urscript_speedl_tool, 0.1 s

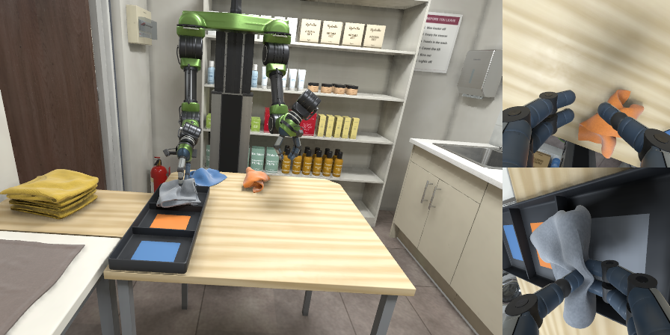R -229 454 1035, 0 83 -55, -1 55 83, 0, tips 0 -11 144, 12 6 146, -12 6 145. L 172 361 1166, 0 100 0, -94 0 -35, 25, tips 0 21 145, 12 -20 147, -12 -20 147. Base. Camera 534, 3 34 94, 100 -8 0

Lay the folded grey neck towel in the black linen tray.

speedl(in_tool([0.001, 0.081, -0.007, 0.08, -0.09, -0.04]), a=5) # right
rq_move(255) # right
set_thumb([0.000, 0.000, 0.000]) # right
set_index([0.000, 0.000, 0.000]) # right
set_middle([0.000, 0.000, 0.000]) # right
speedl(in_tool([0.000, 0.000, 0.000, 0.00, 0.00, 0.00]), a=5) # left
rq_move(205) # left
set_thumb([0.000, 0.000, 0.000]) # left
set_index([0.000, 0.000, 0.000]) # left
set_middle([0.000, 0.000, 0.000]) # left
set_base([0.000, 0.000, 0.00])
